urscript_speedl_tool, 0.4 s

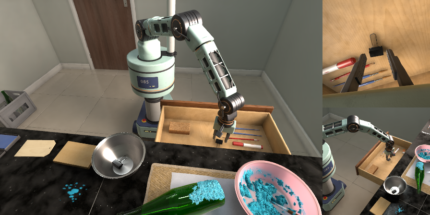R 265 658 519, 0 100 0, -92 0 40, 44. Camera 683, -2 65 76, 100 3 0

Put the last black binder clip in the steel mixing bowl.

speedl(in_tool([-0.001, -0.002, 0.026, 0.00, 0.00, 0.00]), a=5)
rq_move(115)
